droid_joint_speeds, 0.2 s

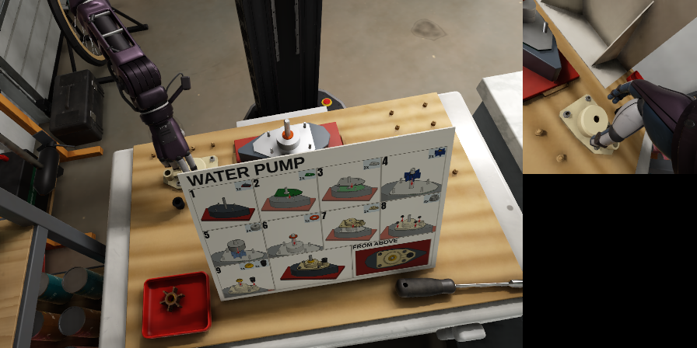R joints 106 96 -124 109 69 -38 20, 409 -422 78, 0 0 -100, 100 3 0, 69, tips 13 -1 105, 20 80 105, 6 80 105, -8 33 55, -18 33 50. Torso joints 692. Base. Camera 851 -339 737, -46 7 -88, 35 93 -11

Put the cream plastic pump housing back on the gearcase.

[-0.27, -0.23, -0.31, -0.19, -0.34, 0.56, 0.37, 0.14, 0.000, 0.000, 0.000, 0.000, 0.000, 0.000, 0.000, 0.000, 0.000, 0.000, 0.000, 0.000, 0.000, 0.000, 0.000, 0.000, 0.000, 0.000, 0.00]
